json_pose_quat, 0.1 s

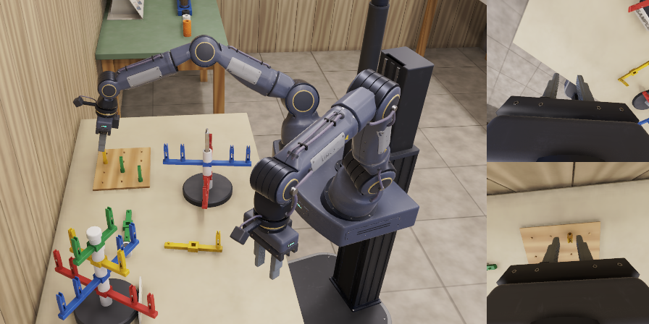R 676 -399 88, 20 -5 -98, -25 -97 0, 33. L 468 438 272, 0 0 -100, 31 -95 0, 34. Base. Camera 818 1098 1071, -32 -74 -59, -92 38 3
{"right": {"position": [0.676, -0.399, 0.088], "rotation": [0.014, 0.987, -0.125, 0.105], "gripper": 0.033}, "left": {"position": [0.468, 0.438, 0.272], "rotation": [0.000, 0.987, 0.158, 0.000], "gripper": 0.034}, "base": [0.000, 0.000, 0.000]}

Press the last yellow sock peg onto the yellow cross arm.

{"right": {"position": [0.674, -0.401, 0.054], "rotation": [0.014, 0.987, -0.125, 0.104]}}
